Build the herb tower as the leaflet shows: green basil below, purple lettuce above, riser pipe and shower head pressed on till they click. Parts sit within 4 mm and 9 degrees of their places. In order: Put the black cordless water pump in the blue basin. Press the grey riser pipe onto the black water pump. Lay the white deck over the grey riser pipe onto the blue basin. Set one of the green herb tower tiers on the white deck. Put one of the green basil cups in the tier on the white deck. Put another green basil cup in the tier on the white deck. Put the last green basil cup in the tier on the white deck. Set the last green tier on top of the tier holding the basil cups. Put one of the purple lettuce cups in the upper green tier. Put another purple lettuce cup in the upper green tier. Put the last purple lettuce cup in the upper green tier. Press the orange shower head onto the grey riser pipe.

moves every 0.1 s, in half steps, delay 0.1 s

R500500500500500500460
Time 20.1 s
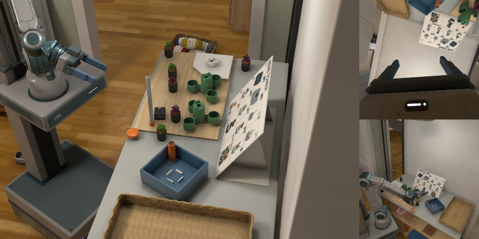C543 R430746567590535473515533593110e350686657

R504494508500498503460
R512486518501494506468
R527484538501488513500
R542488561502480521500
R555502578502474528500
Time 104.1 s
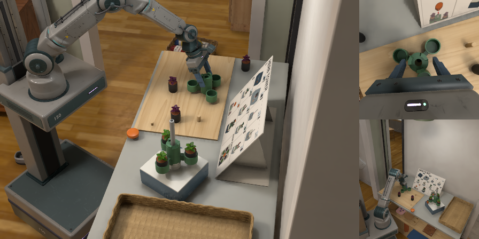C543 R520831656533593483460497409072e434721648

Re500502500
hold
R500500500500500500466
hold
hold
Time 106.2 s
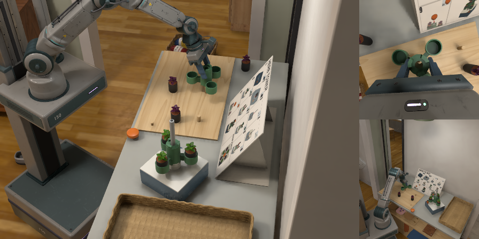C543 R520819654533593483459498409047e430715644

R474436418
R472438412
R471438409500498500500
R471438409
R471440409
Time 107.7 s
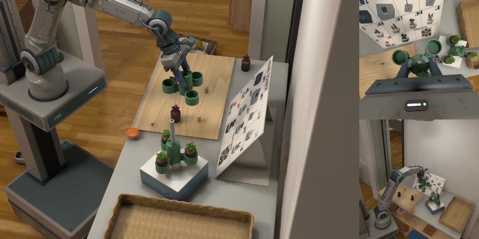C543 R497772583533593485463498407047e395695616

R474452401e484508460
R472460397
R473466396
R476478398500500500500
R479490405
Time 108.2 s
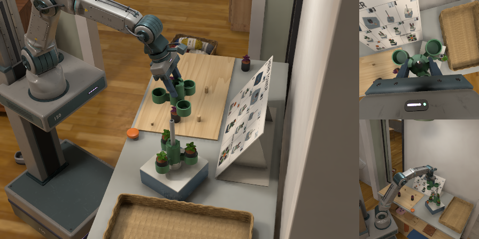C543 R490760556533593486464498407047e392697605

R483498427
R489502453
R495502479
R499502494
R500498500
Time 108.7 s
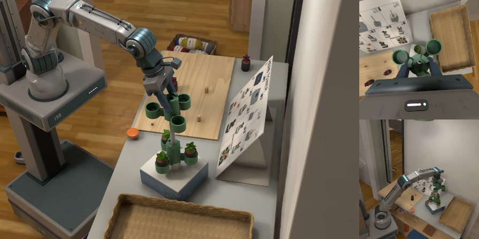C543 R486759540533593486464499407047e393702597

hold
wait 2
R499508502
R499516502500498500500
R498520499
R498520499
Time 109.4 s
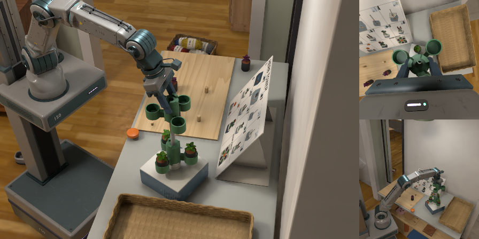C543 R486761540533593486465498406047e393702597

R498518499
R499518502
R500524500
R500532500
R500550500
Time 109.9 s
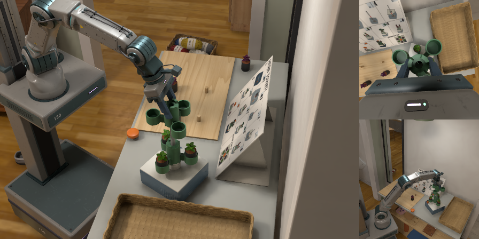C543 R486767540533593486465498406047e393702596

R497564500
R497566500
R500554500
R500542500
R499532502
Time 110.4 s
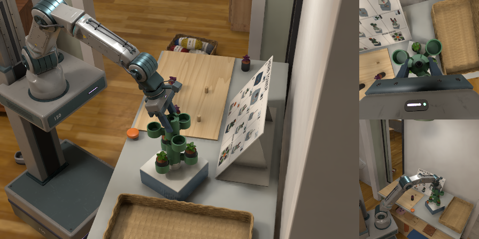C543 R486782540533593486465498406047e395704594

R499526502
R500522500
R500514500
hold
R500502500
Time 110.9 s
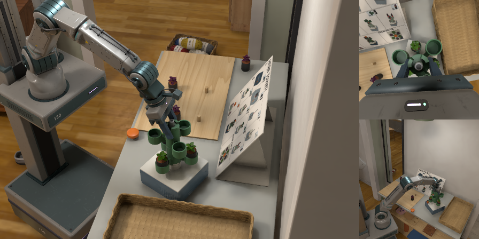C543 R486789540533593486465498406047e396705593

hold
R500502500500500500517
hold
R500502500
hold
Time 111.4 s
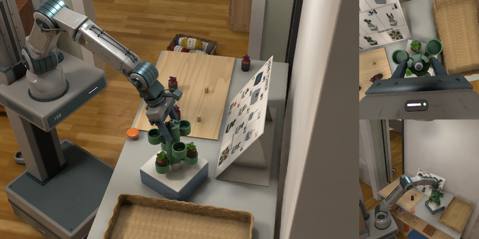C543 R486789540533593486465498406064e396705593

R499496502
R494484501
R488468504
R480452511
R475446519
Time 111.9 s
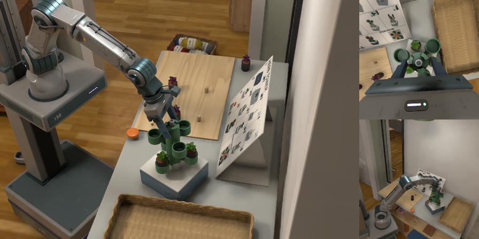C543 R484785540533593486465498406064e394704594

R470456533
R468476549500498503496
R467496575500496503500
R469512596500496503500
R476522608500494503500
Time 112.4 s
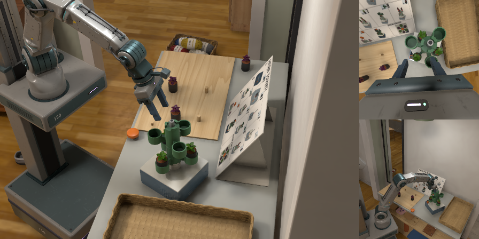C543 R476778554533594487467498406060e386695604

R483532608500494503500
R491540606503494502500
R499544606503494502500
R505548604500492503500
R510554600500492503500
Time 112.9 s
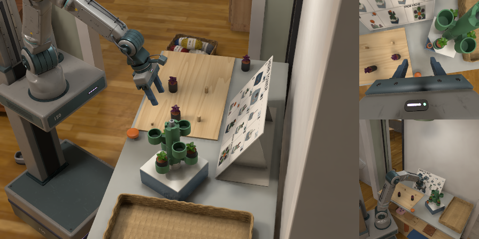C543 R473787583532594489472499404060e382690617

R514560595502494504500
R516564592503494502500
R521572585502494501500
R522578577502494501500
R524584560502494501500e568530494
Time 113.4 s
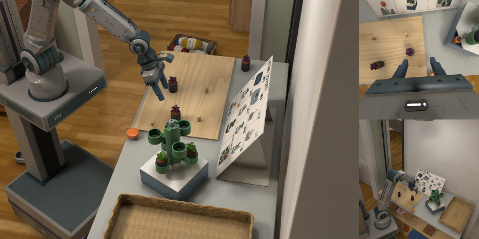C543 R478805607530595492478498403060e391692621

R521584544502494501500
R513568524
R506544512
R502520504
R500506500
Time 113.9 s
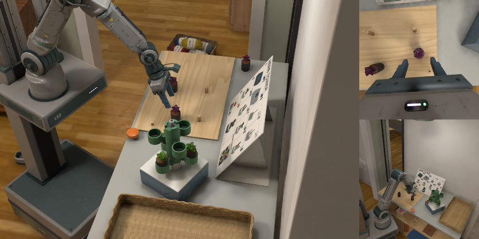C543 R482822615529595493481499402060e406699621

hold
hold
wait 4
R504508498
R508520499500498503500
R514538498
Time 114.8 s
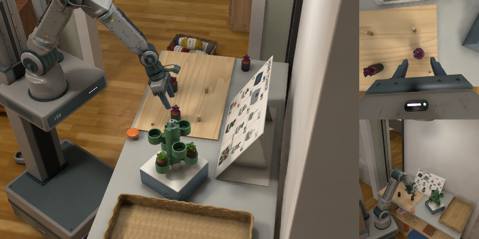C543 R482823615529595493481499402060e407699621

R517550497
R517552497
R515548496
R511536498
R507524500
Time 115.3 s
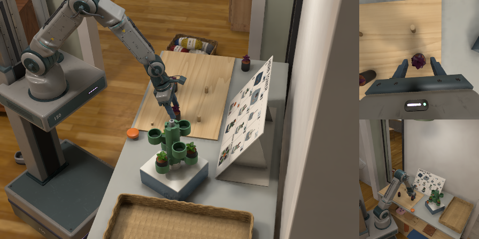C543 R486836614528596493482498402060e418707620

R504512498
hold
hold
R499498502500500500473
hold
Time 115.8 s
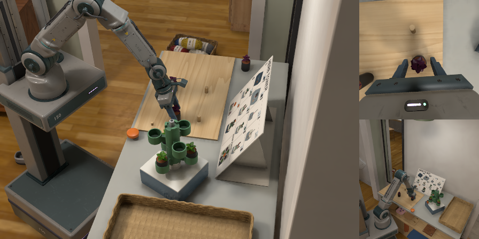C543 R487838614528596493482498402060e420709620

hold
hold
R500498500
R500484500500500500492
R498466499
R498458499
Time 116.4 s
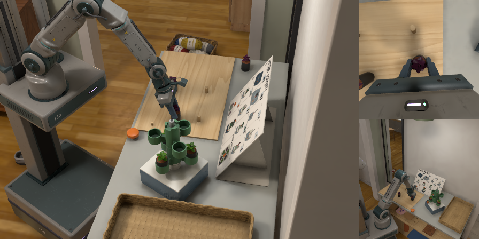C543 R487837614528596493482498402038e419708620

R500462497
R501476498
hold
hold
hold
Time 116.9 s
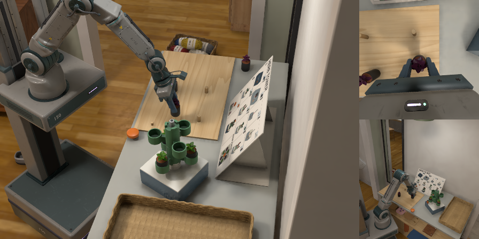C543 R487829614528596493482499402038e414705619

hold
R500484497
R500466490
R499442477
R501424464
R503412451
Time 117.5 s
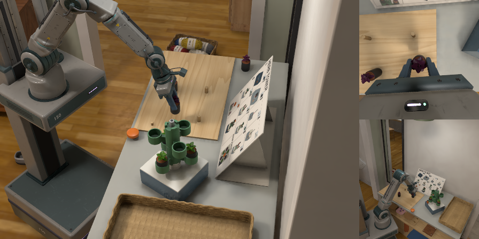C543 R487823612528596493482499402038e410702617

R502408441
R504410435500502500500
R507414431498506499500
R507418427498510499500
R507420424500512500500
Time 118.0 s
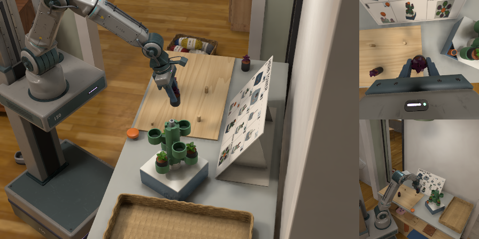C543 R488799596529596493480499402038e397696613

R509422421500514500500
R511426418500518500500
R511430415500518500500
R510432412500518500500
R510436409500520500500
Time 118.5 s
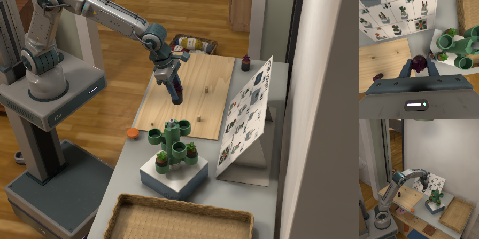C543 R490778575527596489466499406038e394696609

R511440408500520500500
R512446403500520500500
R512452399498520499500
R510466392498518499500
R507482393500518500500
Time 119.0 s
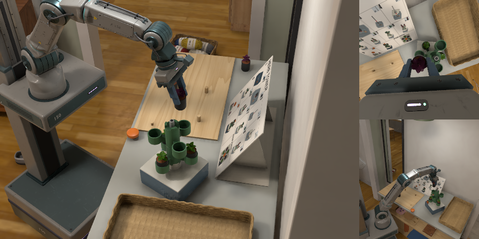C543 R493763549525596485450499414038e401703600

R502514399500518500500
R497544417498516499500
R491570447498514499500e499524470
R486580475498510499500
R487566494
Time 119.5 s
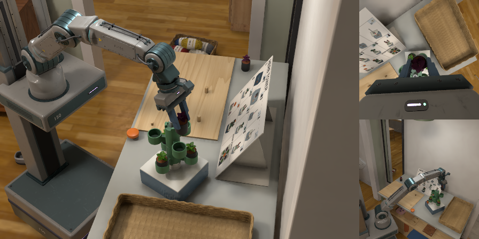C543 R493769526522596481437499422038e408716589

R490542503500502500500
R495520504
hold
R500500500
hold
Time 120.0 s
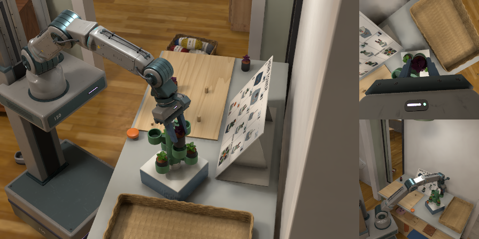C543 R491780526521596480435499424038e406715588

hold
R500508500
R497518500
R497522500499502502500
R500520500
R502522501
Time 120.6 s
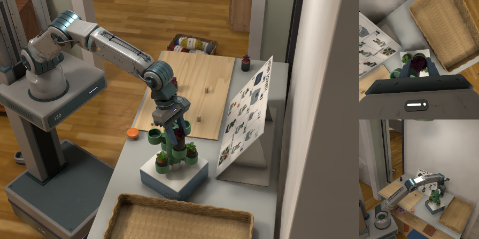C543 R490783526521596480435498424038e406715588

R500526500
R498526499
R500524500
R500514500
hold
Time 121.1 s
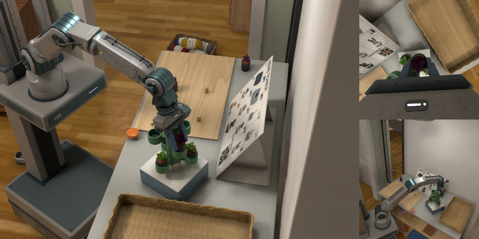C543 R491790526521596479435498424038e407717587

hold
hold
hold
R500502500500500500514
R500502500500500500512
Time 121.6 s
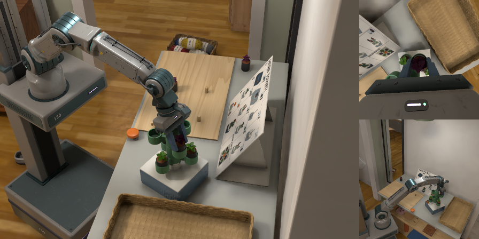C543 R491790526521596479435498424038e407717587

hold
hold
R497492500
R495478504
R491460509
R490444515
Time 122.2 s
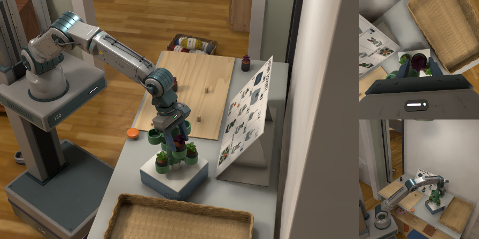C543 R490788526521596479435498424050e406716588

R491436523500498500510
R498434538
R503442558500498500500
R505456584500494500500
R503472600500490500500
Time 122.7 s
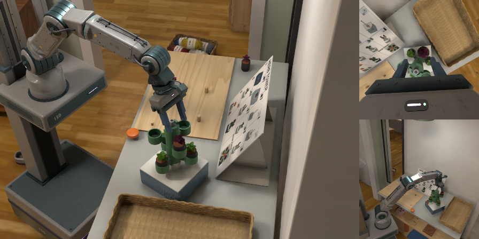C543 R489772534521596479435498424060e402708594

R500490608500486500500
R497506608500482500500
R496516607502482501500
R496522607502480501500
R495528604502480501500
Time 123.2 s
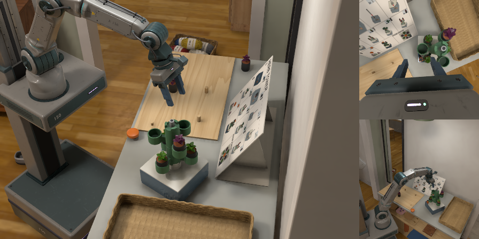C543 R489770562524595482446498416060e396697608

R494532603500478500500
R492536602500478500500
R490540601502478501500
R490542601502478501500e492492519
R490544598500478500500e494494515
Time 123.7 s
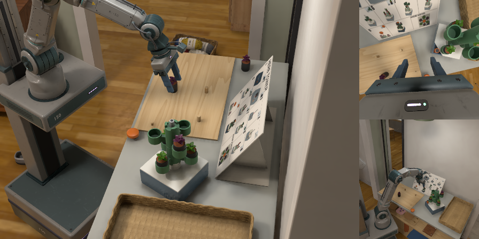C543 R488780590527596488464498407060e391693617

R488546597500478500500
R488546597500476503500
R488548597500476503500
R489550595500478500500
R488552594501478498500
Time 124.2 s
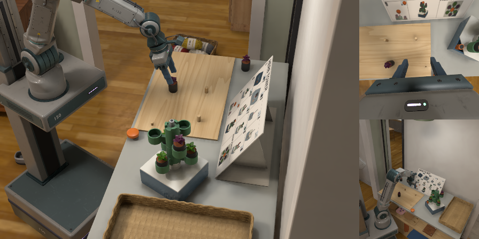C543 R485792616528596494485498401060e392692622

R486554593502478501500
R486556593502480501500
R487556591502480501500
R487556591500480500500
R489558585500482500500
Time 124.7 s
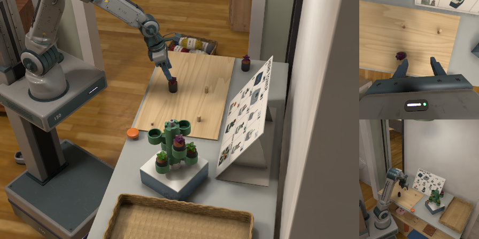C543 R482807641528596500504498400060e399694627

R489560578502486501500
R494552561502488501500
R497538539500492500500
R499522522500496500500
hold
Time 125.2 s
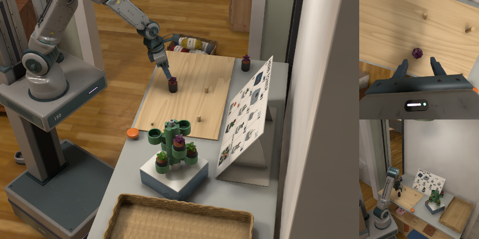C543 R480821659528596503517498401060e409698634

hold
hold
R500500500
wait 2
R502510501
R506522502501498498500
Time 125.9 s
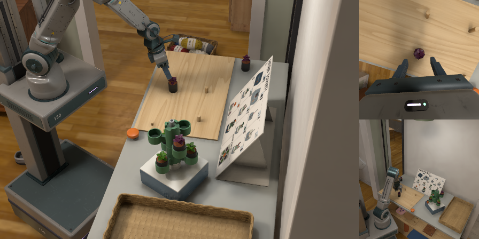C543 R480822660528596503517498402060e410699635

R512540501
R514552500
R515554503
R515548503
R510536502
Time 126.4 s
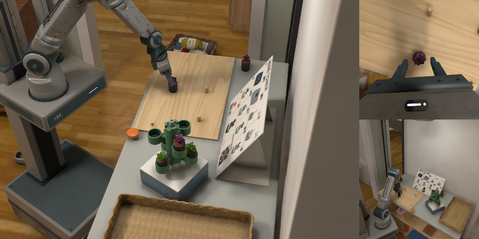C543 R483833661528596504518499402060e418705638

R507524500
R504512501
hold
hold
R500500500500500500473
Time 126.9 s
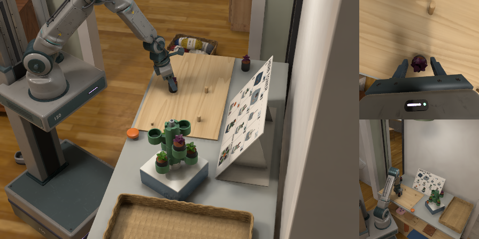C543 R485839661528596504518498402060e423708641

hold
hold
hold
R498496499
R498482499500500500492
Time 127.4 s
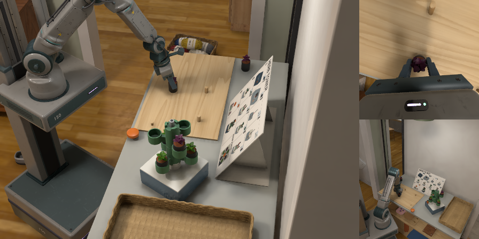C543 R485839661528596504518498402038e423708641

R500466500
R500458500
R498462499
R500476497
hold
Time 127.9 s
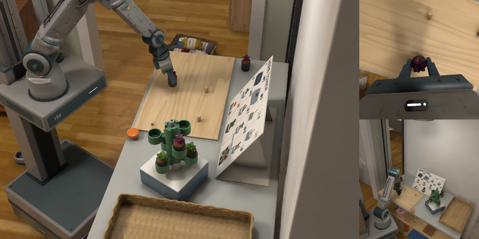C543 R485830661528596504518498402038e418705638

R502498501
hold
hold
hold
R500488490500504500500
R499472480500510500500
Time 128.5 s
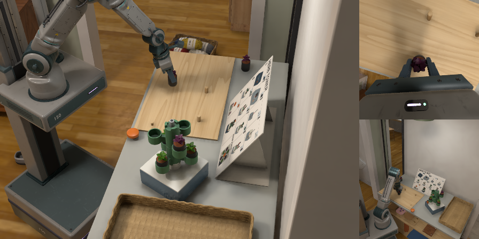C543 R485830661528596504518499402038e418704637

R501452460500518500500
R504438442500524500500
R508432425500530500500
R510432416500534500500e456476472
R512436413500536500500e463480476
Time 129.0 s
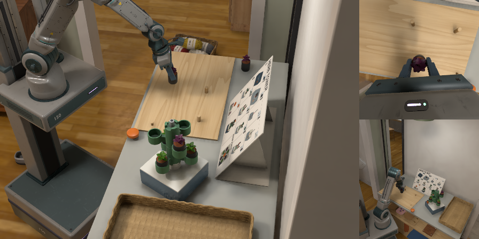C543 R486817649529596499500499400038e408698632

R510440412498536499500e467484484
R509446414499538502500e472488490
R511448415500538500500
R511452415500538500500
R511454415498538499500
